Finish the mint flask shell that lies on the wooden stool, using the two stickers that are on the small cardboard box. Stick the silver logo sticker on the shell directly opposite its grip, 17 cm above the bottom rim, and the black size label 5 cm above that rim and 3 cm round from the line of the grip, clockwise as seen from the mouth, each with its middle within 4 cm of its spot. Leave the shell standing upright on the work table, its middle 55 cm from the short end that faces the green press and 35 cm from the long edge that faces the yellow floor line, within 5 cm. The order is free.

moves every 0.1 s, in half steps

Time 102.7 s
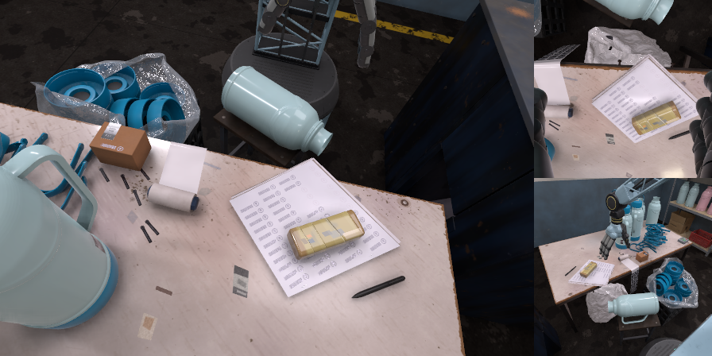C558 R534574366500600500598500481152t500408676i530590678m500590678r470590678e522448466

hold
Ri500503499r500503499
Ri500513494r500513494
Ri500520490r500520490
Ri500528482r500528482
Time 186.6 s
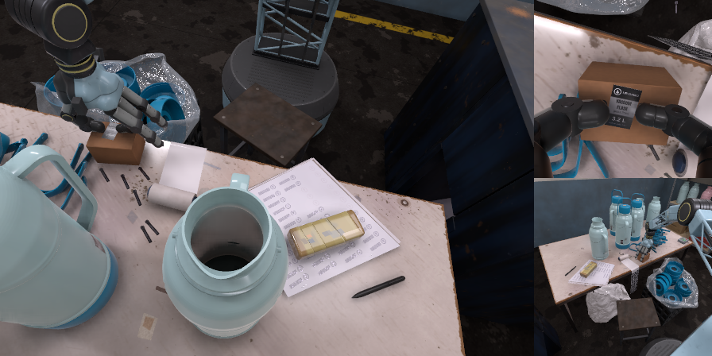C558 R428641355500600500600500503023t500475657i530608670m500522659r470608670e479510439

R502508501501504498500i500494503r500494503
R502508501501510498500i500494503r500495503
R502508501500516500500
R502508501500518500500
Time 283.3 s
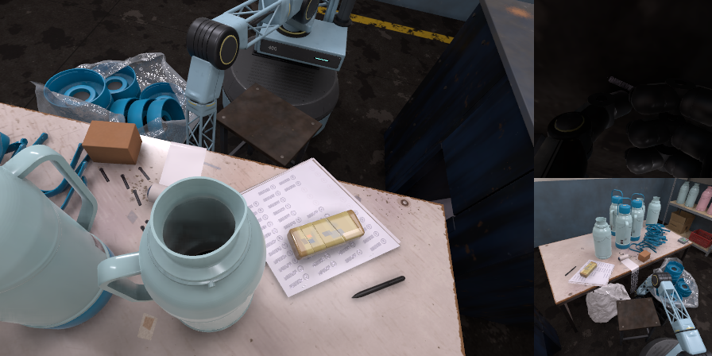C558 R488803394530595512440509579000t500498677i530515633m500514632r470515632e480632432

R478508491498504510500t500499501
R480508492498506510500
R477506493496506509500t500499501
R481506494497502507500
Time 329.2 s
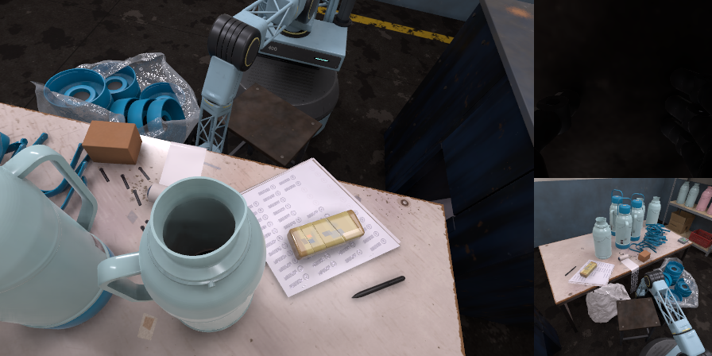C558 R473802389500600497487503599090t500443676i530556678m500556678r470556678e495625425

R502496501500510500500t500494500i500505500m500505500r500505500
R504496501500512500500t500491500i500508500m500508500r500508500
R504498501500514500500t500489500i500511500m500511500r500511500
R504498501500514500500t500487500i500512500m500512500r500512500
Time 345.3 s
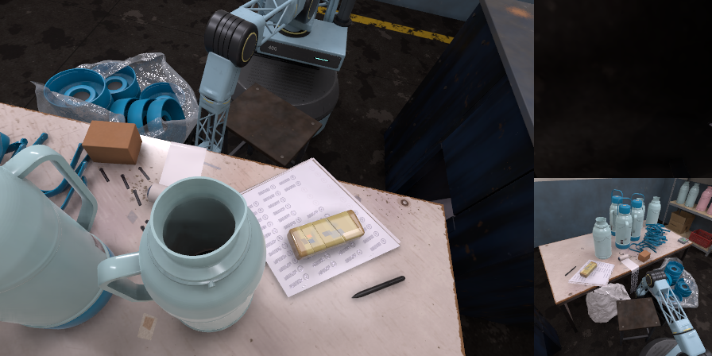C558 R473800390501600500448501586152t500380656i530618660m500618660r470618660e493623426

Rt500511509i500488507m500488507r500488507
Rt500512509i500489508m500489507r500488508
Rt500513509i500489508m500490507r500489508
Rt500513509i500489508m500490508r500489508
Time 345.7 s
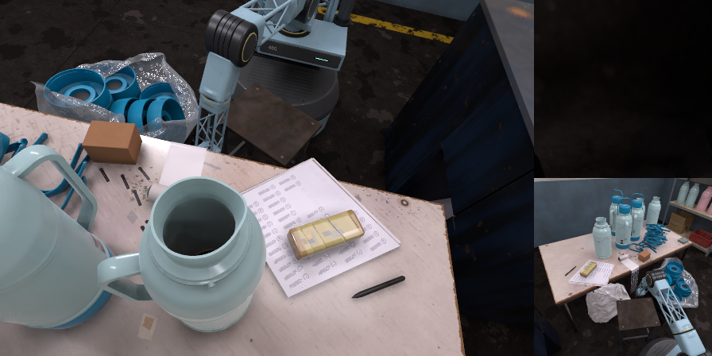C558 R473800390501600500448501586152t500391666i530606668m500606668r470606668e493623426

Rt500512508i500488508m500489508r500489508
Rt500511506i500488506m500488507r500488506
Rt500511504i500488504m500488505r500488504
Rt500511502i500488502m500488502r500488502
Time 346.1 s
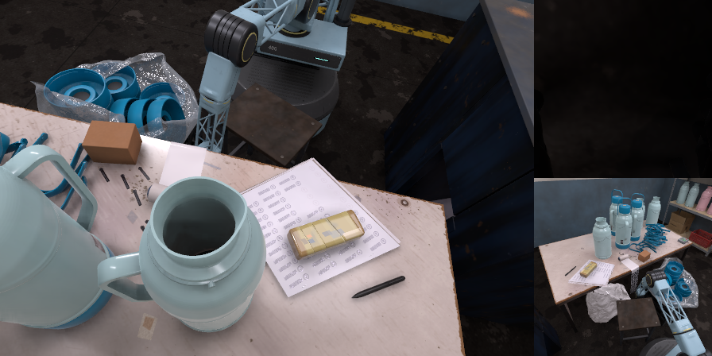C558 R473800390501600500448501586152t500406675i530590677m500592677r470590677e493623426

Rt500506501i500490501m500489501r500491501
Rt500499500i500490500m500490500r500491500
Ri500490500m500490500r500491500
Rt500501500i500491500m500490500r500489500
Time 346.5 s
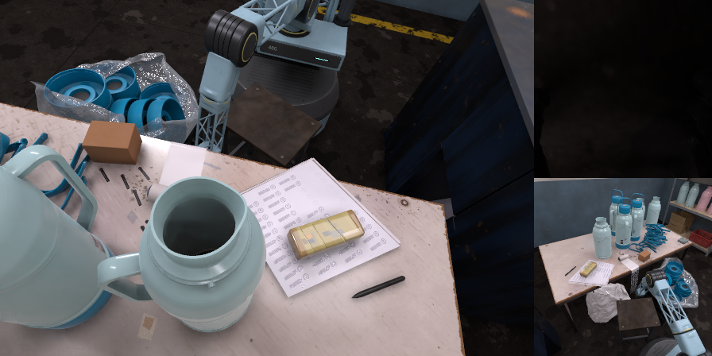C558 R473800390501600500448501586145t500410676i530576678m500578678r470578678e493623426

Rt500506500i500496500m500496500r500495500
Rt500510500i500497500m500496500r500496500
Rt500511500
Rt500511500
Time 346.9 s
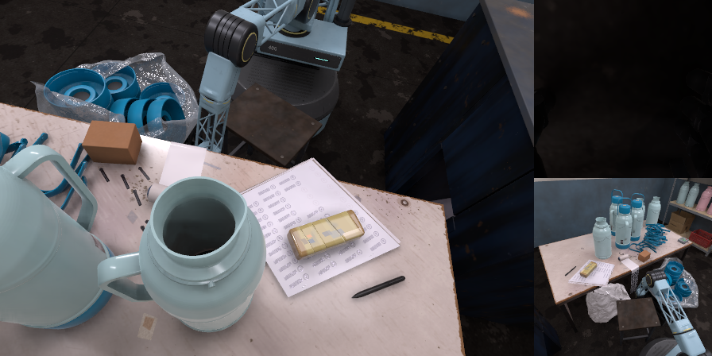C558 R473800390501600500448501586130t500418676i530571678m500572678r470572678e493623426

Rt500503501i500498500m500498500r500497500
Rt500500499i500500499m500499500r500499500
Rt500501500i500499500
hold
Rt500509501i500496501m500496501r500496501
Rt500503500i500501500m500501500r500501500
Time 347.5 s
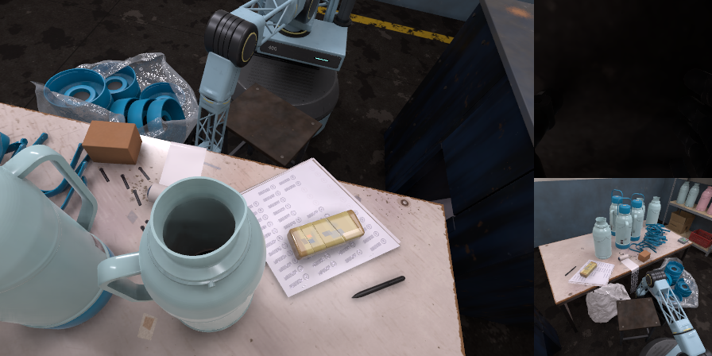C558 R473800390501600500448501586119t500426677i530569678m500569679r470569678e493623426

Ri500501500m500501500r500501500
Rt500500499
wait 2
R503488508504506501500t500499500i500501500m500501500r500501500e504488501
R505478515506512500500t500495500i500505500m500505500r500505500e511478500
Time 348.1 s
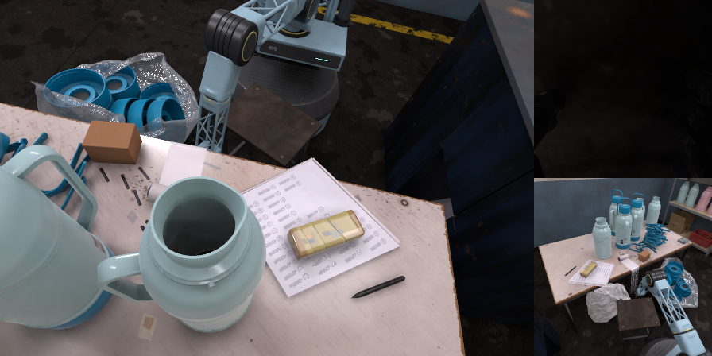C558 R474800391500600501450500586120t500428676i530570678m500571678r470570678e493622426

R505472519507514498500t500492500i500508500m500508500r500508500
R506474522507514498500t500491501i500511500m500510500r500511500
R506476517506512500500t500488500i500510500m500510500r500511500
R506480513506510500500t500491501r500510500
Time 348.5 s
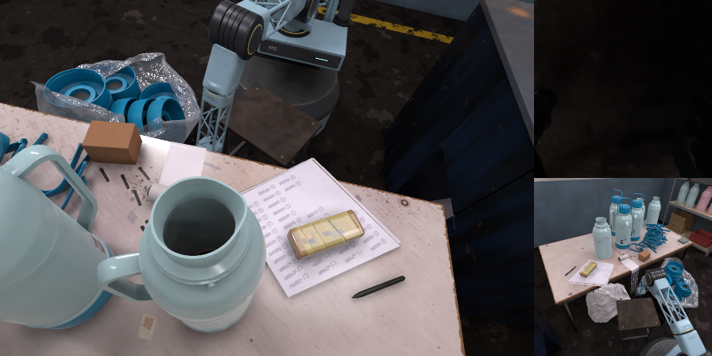C558 R475793395501600506459495591144t500416676i530583678m500583678r470584678e496617426

Rt500487498i500511498m500511498r500508499
Ri500512497m500512497r500511497
Rt500490496i500514495m500514495r500512495
Rt500489494i500512493m500513493r500513493
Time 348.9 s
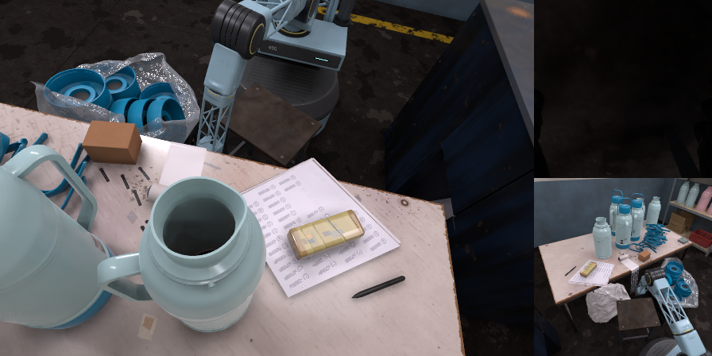C558 R475793395501600507461494592152t500404674i530596675m500596675r470596675e497616426

Rt500485491i500512492m500512492r500512492
Rt500483489i500512491m500512491r500512491
Rt500484488i500513491m500512491r500513491
Rt500488489i500511492m500511492r500512492
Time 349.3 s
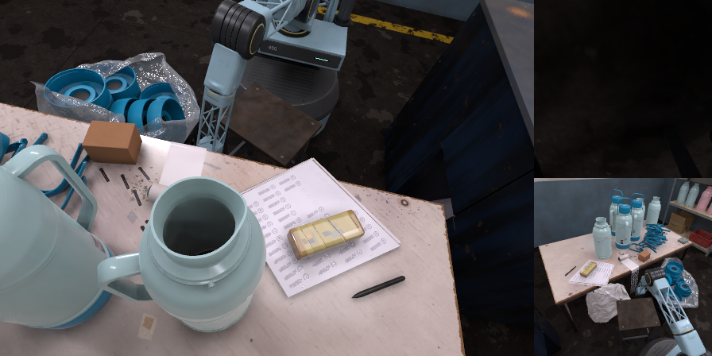C558 R475793395501600507460494592152t500388663i530610665m500610665r470611665e497616426

Rt500493493r500508495
hold
Rm500502499
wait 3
Rt500502502i500496502m500496502r500497501
Rt500506505i500493505m500492505r500493504
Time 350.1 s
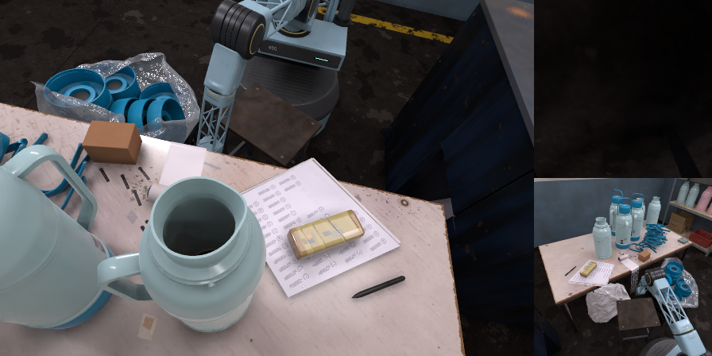C558 R475793395501600507460494592152t500383658i530612663m500614662r470614662e497616426

Rt500509508i500490507m500489507r500490506
Rt500511509i500489509m500489508r500489508
Rt500511509i500488508m500489508r500489508
Rt500512508i500488508m500489508r500489508
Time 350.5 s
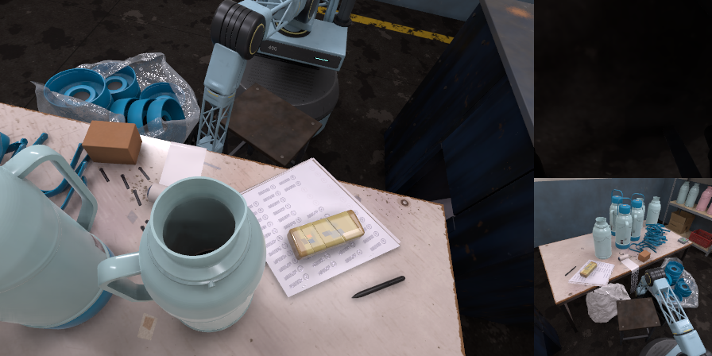C558 R475793395501600507460494592152t500394668i530600673m500602671r470603671e497616426

Rt500512508i500488507m500488508r500488508
Rt500513507i500489504m500488506r500488506
Rt500511505i500488502m500488503r500488504
Rt500511503i500489501m500488502r500488502
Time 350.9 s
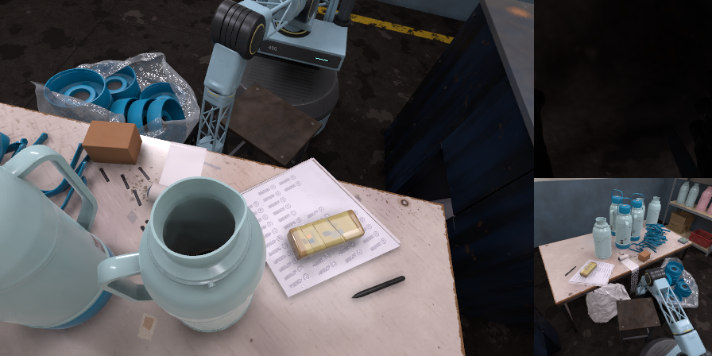C558 R475793395501600507460494592152t500406675i530587678m500589678r470590677e497616426

Ri500490500m500489500r500490501
Rt500503500i500490500m500490500r500491500
Rt500502500i500496500m500496500r500491500
Rt500505500i500496500m500496500r500496500
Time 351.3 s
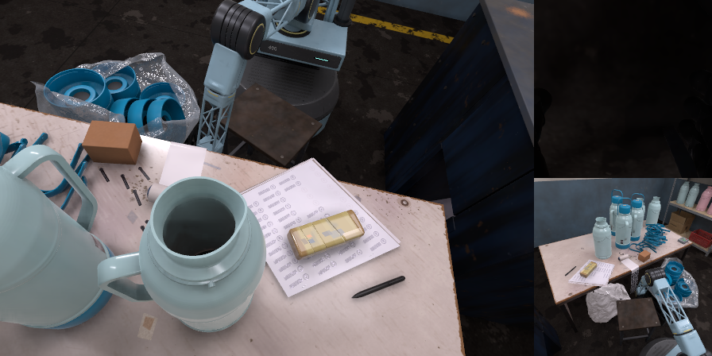C558 R475793395501600507460494592140t500413676i530575678m500576678r470577678e497616426

Rt500509500m500497500r500496500
Rt500511500
Rt500504501i500498500r500497500
Rt500499500i500499500r500500499
Rt500500499r500499500
Rt500502500i500499500
Rt500510501i500496501m500495501r500495501
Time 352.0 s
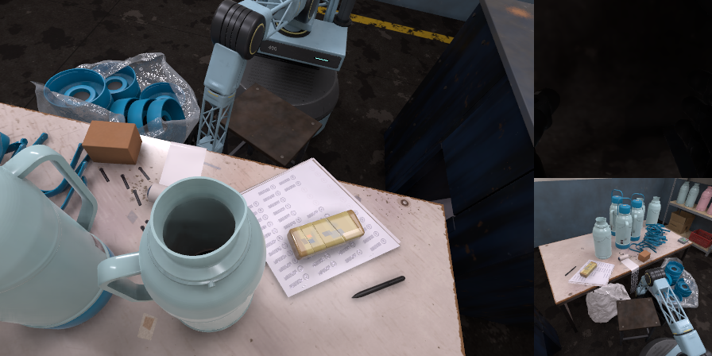C558 R475793395501600507460494592129t500421676i530573678m500574678r470573678e497616426

Rt500503500i500501500m500499500r500501500
Rt500504500i500499500m500499500r500499500
Rt500499499i500502499m500502499r500502499
hold
Rr500501500
Ri500501500
Rt500512501
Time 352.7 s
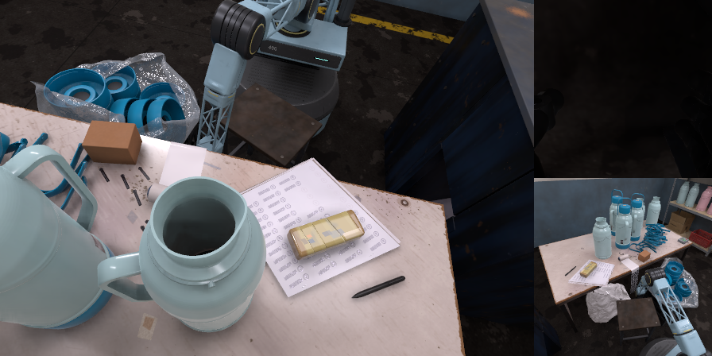C558 R475793395501600507460494592124t500425676i530573678m500573678r470573678e497616426

Rt500519503
Rt500519503
Rt500522501
Rt500524498
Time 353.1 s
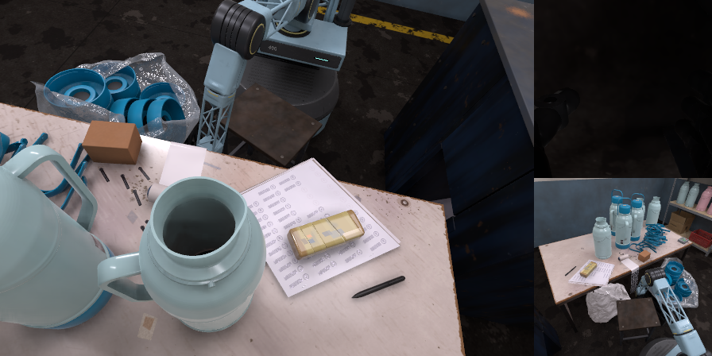C558 R475793395501600507460494592106t500444679i530573678m500573678r470573678e497616426

Rt500524497
Rt500523495
Rt500523493
Rt500522492
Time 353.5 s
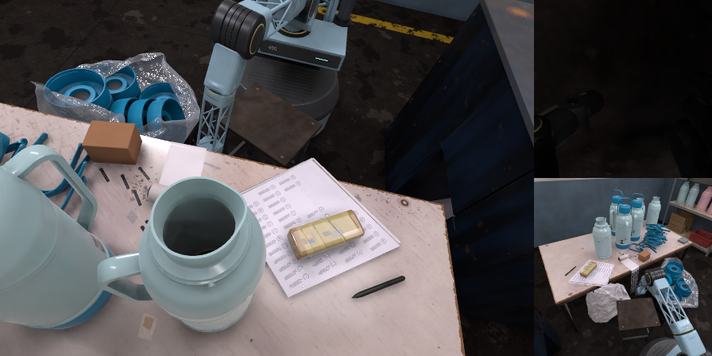C558 R475793395501600507460494592079t500471674i530573678m500573678r470573678e497616426

Rt500521491
Rt500520489
Rt500519488
Rt500518487
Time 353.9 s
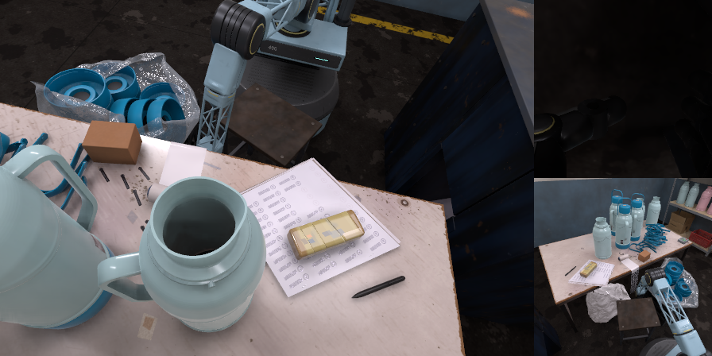C558 R475793395501600507460494592058t500491665i530573678m500573678r470573678e497616426

Rt500516487
Rt500514489
Rt500512492
Rt500511494
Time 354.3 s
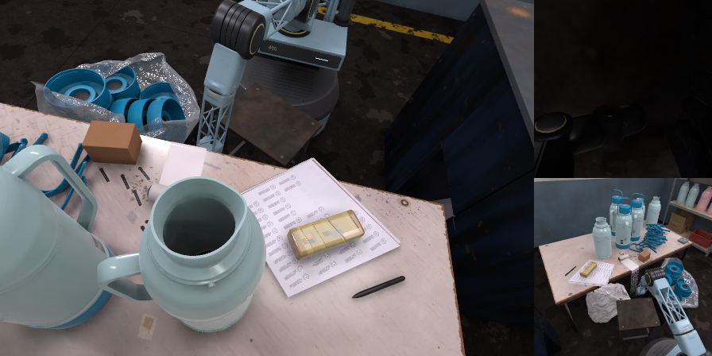C558 R475793395501600507460494592040t500509652i530573678m500573678r470573678e497616426

Rt500510494
Rt500510494
Rt500510493
Rt500509493
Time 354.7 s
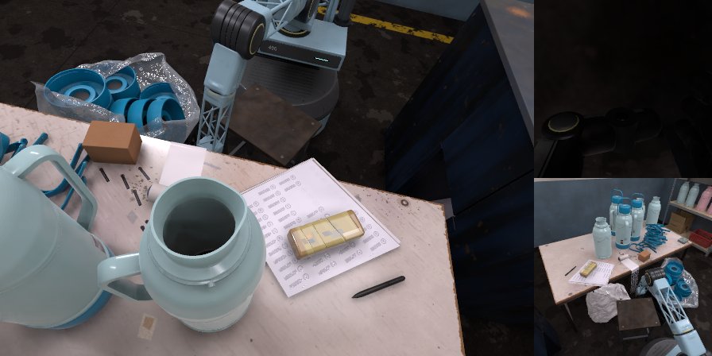C558 R475793395501600507460494592028t500522644i530573678m500573678r470573678e497616426

Rt500509493
Rt500507494
R499504502502504501500
R497512507505510504500
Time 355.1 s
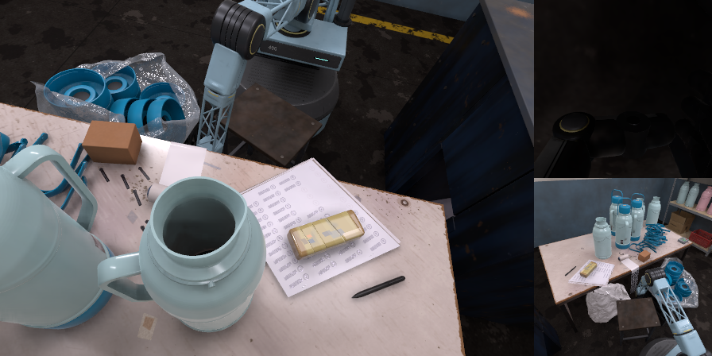C558 R475793395501600507461494592020t500530638i530573678m500573678r470573678e498616426

R496520511509516506500
R495524513512518509500
R494528515512518509500
R493528519514516508500
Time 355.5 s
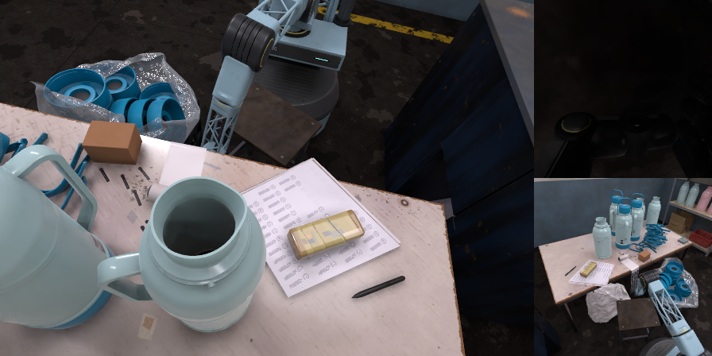C558 R474798398498599514473486595018t500532636i530573678m500573678r470573678e505622421

R488530525517512507500
R489530528517510507500
R489528528516508504500
R490522524514504503500
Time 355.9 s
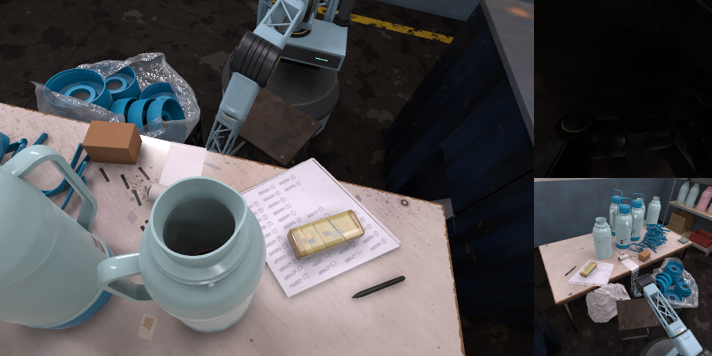C558 R472803404496597525481475595018t500532636i530573678m500573678r470573678e511632417

R492518516509502504500
R498522510
R499522502
R500520500
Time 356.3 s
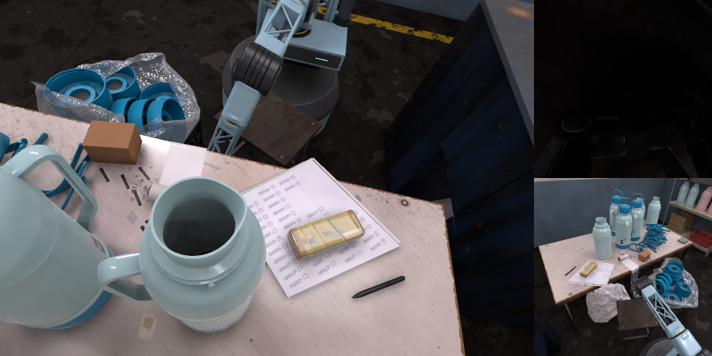C558 R471808407495595530483469594018t500532636i530573678m500573678r470573678e512638416

R500516500
R500512500500500500500
R500508500
hold
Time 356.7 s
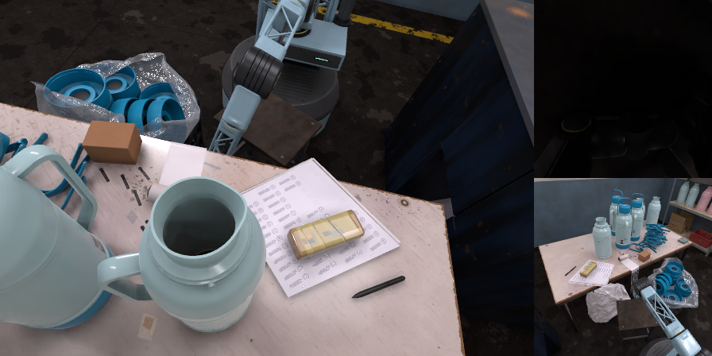C558 R471811406495595531484468593019t500532636i530574678m500574677r470574678e513640416

Rm500498500
Rm500498501
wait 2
R501502492493500497500
R501498481488500497500
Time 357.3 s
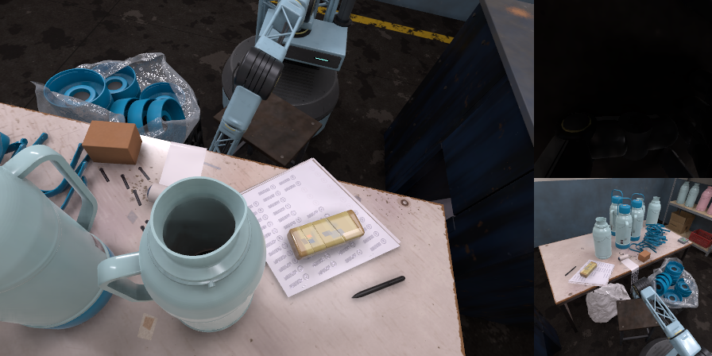C558 R471811406495595531483469594021t500532636i530575678m500576678r470575678e512640416

R503496475486500499500
R504496474486500499500
R504494474486500497500
R501494475486500497500
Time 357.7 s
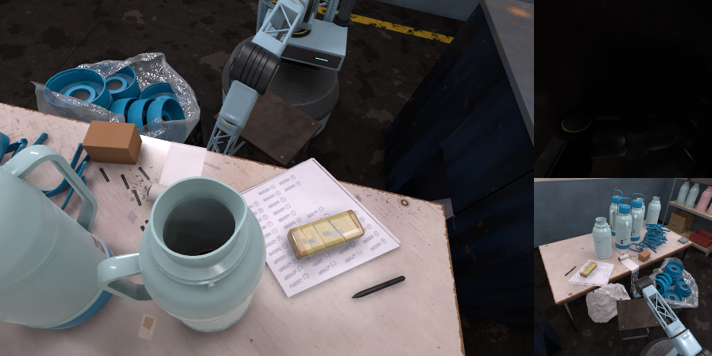C558 R472809401496597523483476596021t500532636i530575678m500576678r470576678e510637417

R503496477486500497500
R503496475486500497500
R504494474486500497500e466482515
R503494475486500499500m500495501
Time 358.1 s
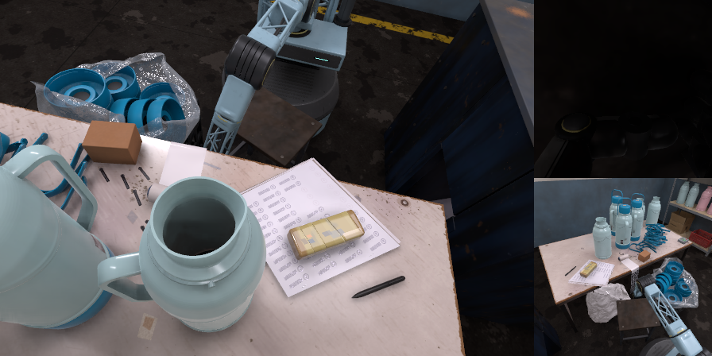C558 R472807396497599516483484597022t500532636i530576677m500577678r470576678e506634419

R503496477484500498500
R503496475486500497500m500496501
R504496474486500497500
R503496475484500498500
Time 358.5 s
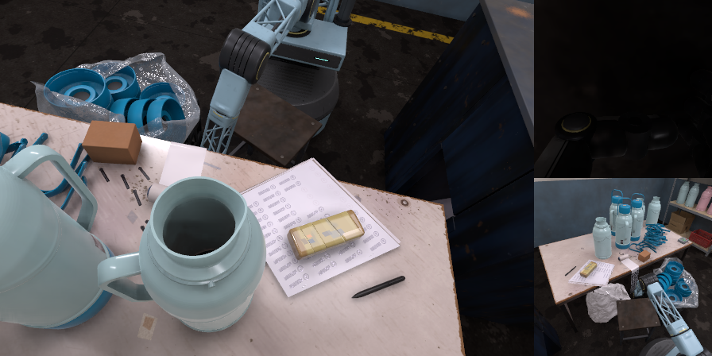C558 R473806391499600509483491598022t500532636i530576677m500577677r470576678e502631420

R503496477484500498500
R503496477486500497500
R501500486
R501502492492500499500
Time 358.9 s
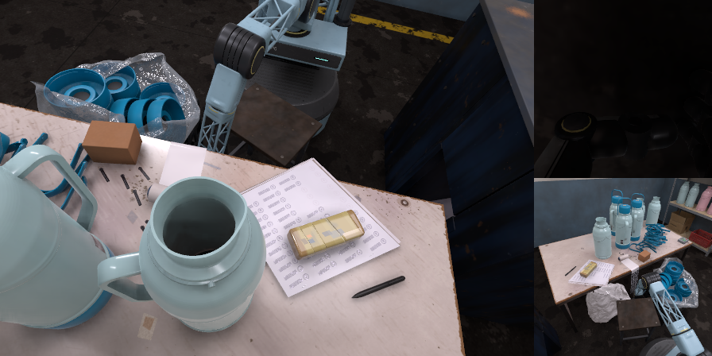C558 R473804387500600502483498598021t500532636i530575678m500576678r470575678e499629422

R503504497
hold
R502506501496500499500
hold
R502502501
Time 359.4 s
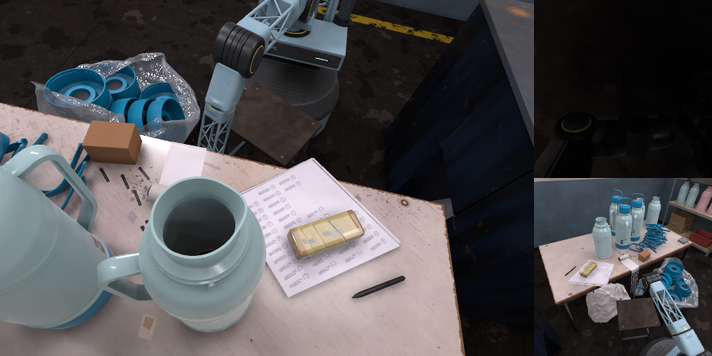C558 R473804387500600502482498598021t500532636i530574678m500576678r470575678e498629422

R503494499
R503488499
R500484500
R498484499
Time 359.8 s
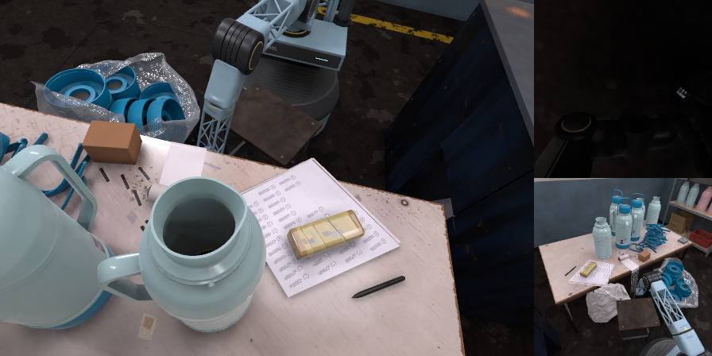C558 R473802386500600500482500598018t500532636i530574678m500573678r470573678e497626423

hold
hold
hold
hold
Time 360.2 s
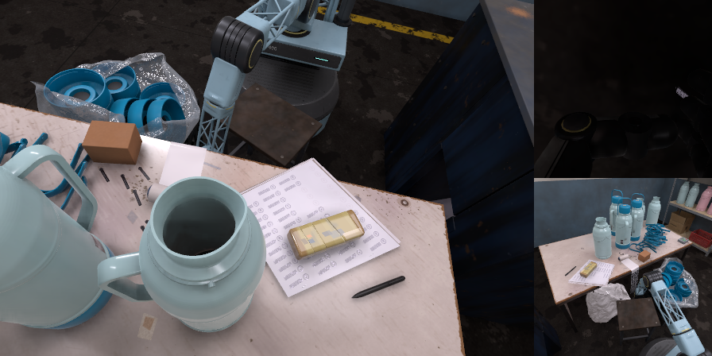C558 R473801386500600500482500598018t500532636i530574678m500573679r470573678e497625424

Rt500491511i500474501m500474500r500474501
Rt500448536i500475501r500473500
Rt500425538i500480499m500481499r500481499
Rt500427528i500497499m500499499r500498499
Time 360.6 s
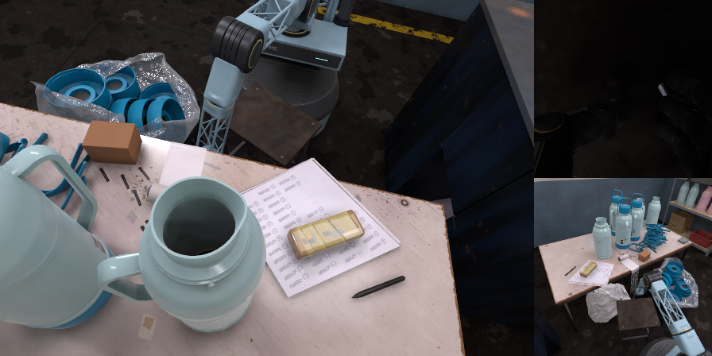C558 R473801386500600500482500598039t500486670i530550678m500549678r470549678e497625424

Rt500445512i500506500m500507500r500507500
Rt500464503i500510500m500511500r500511500
Rt500474501i500512500m500511500r500512500
Rt500481500i500512500m500512500r500512500
